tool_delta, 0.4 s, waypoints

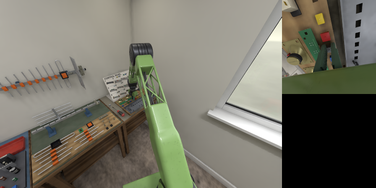R -93 703 896, 0 100 0, 72 0 -70, 13. Base. Camera 701, 0 56 83, 100 0 0

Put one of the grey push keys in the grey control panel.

R497505468500500500495 B500500500
